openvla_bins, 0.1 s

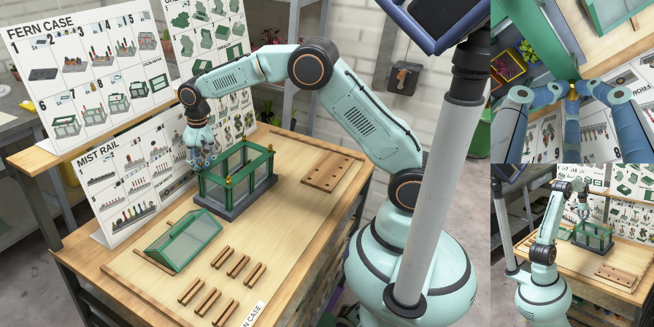R -143 6 1128, -1 82 57, -99 -8 10, 7, tips 0 -12 145, 10 6 146, -10 6 145. Base. Camera 810, 0 -82 -57

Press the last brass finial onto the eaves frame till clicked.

128 127 126 128 128 128 36 128 128 128 128 128 128 128 128 128 128 128 128
